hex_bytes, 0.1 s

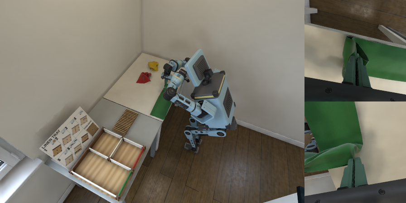R 199 1255 1321, 1 100 0, -91 1 41, 2. L 311 1253 1256, -13 99 5, -42 0 -91, 3. Base. Camera 2191, 3 77 64, 100 -4 0

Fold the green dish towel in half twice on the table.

800800800800800800FFF800800800800800800FFF7F88B9801
